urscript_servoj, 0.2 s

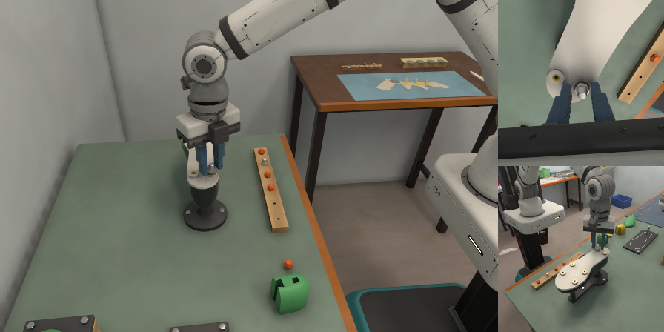R joints 4 40 83 0 57 -125, 675 -48 939, 0 0 -100, -86 -51 0, 24. Torso joints 480. Camera 666 557 1404, -9 -79 -61, -100 9 2
servoj([0.0779, 0.6970, 1.4515, -0.0026, 0.9917, -2.1785])
rq_move(199)
set_torso([0.480])

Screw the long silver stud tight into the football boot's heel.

servoj([0.0771, 0.6955, 1.4546, -0.0027, 0.9897, -2.3943])
rq_move(254)
